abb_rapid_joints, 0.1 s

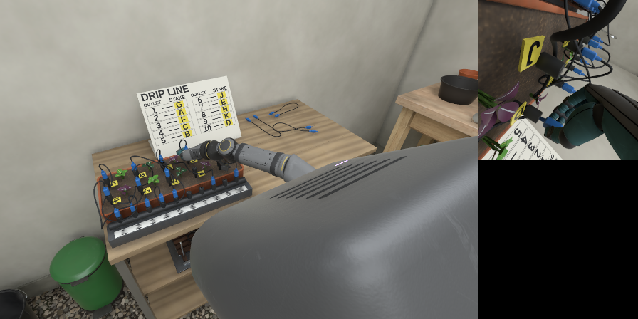R joints 42 50 69 81 9 15 -136, 688 118 980, 93 2 -37, -3 100 -3, 8, tips 12 29 104, 17 49 105, 4 49 105. Torso joints 418. Base. Camera -75 244 1544, 71 -32 -63, -40 -91 0
MoveAbsJ [41.5,50.3,68.7,81.2,8.6,14.6,-136.1], vmax, fine, tool0;
g_MoveTo 7.7;
Set_thumb [12.0,28.7,103.9];
Set_index [17.0,49.1,105.3];
Set_middle [3.6,49.0,105.3];
Set_torso [418.1];
Set_base [0.0,0.0,0.0];

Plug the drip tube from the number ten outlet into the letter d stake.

MoveAbsJ [41.4,50.5,68.5,81.0,8.6,14.8,-136.1], vmax, fine, tool0;
g_MoveTo 0.0;
Set_thumb [15.5,51.2,94.4];
Set_index [17.0,34.1,98.8];
Set_middle [3.6,40.5,100.8];
